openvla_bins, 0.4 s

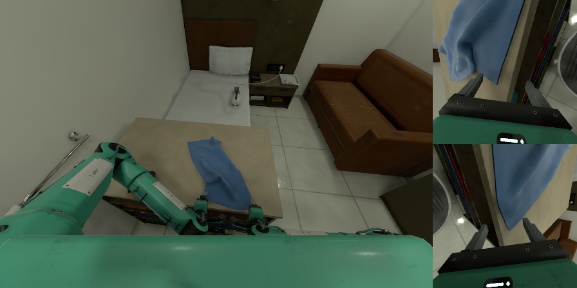R 156 303 650, 8 2 100, 9 -100 1, 80. L -56 284 673, 8 2 100, -9 100 -1, 96. Base. Head 0 50. Camera 1504, 0 -64 -77

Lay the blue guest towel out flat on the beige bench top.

128 138 142 135 129 128 185 128 139 143 136 128 128 235 128 128 128 128 128
